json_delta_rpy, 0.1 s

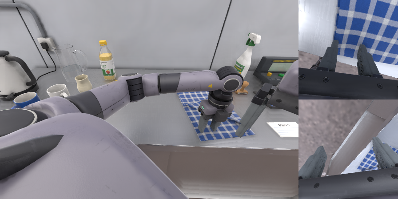R 341 5 242, 0 0 -100, 0 100 0, 94. L 501 146 32, -1 0 -100, 81 -58 -1, 40. Head 47 38. Camera 117 63 421, 54 58 -61, 73 -68 0

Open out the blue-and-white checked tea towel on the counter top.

{"left": {"position": {"x": 0.3, "y": -1.1, "z": -3.0}}}
